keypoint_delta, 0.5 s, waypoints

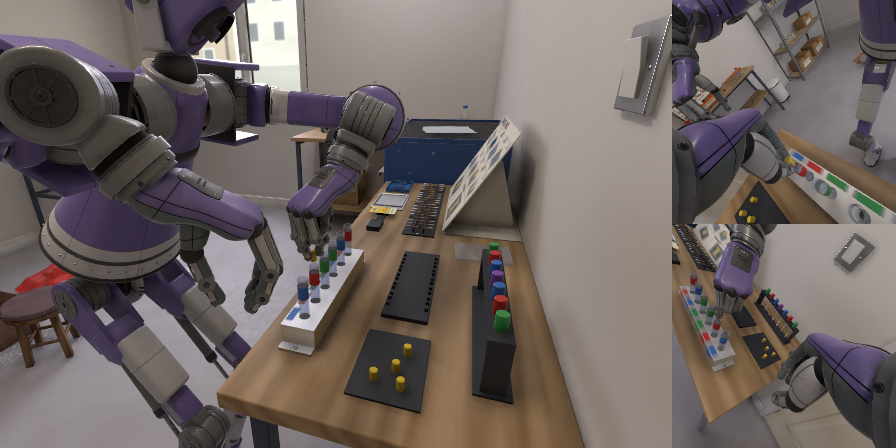R -110 206 332, 0 100 0, 98 0 19, 19, tips 15 30 125, 21 64 125, 4 64 125, -12 64 122. L -40 257 531, 1 100 0, 75 -1 66, 0, tips 15 -37 124, 16 -57 125, 7 -44 63, -10 -42 56. Base. Camera 1190, -1 37 93, 100 2 0

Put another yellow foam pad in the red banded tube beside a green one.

R500500500495500499504500501t500500500i500500500m500500500r500500500 L501507501503500502496500496t501488496i502512496m500500500r500500500
